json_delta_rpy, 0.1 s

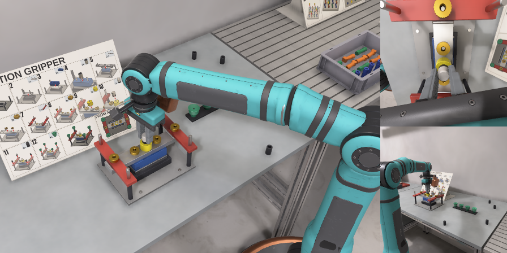R 543 265 135, -1 0 -100, 98 21 -1, 21. Base. Camera -172 696 1031, 54 -45 -72, -60 -80 4

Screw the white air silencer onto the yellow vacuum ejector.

{"arm": {"position": {"x": 0.0, "y": -0.3, "z": 0.0}, "rotation": {"roll": 0.0, "pitch": 0.0, "yaw": -11.0}, "grip": 0.11}}
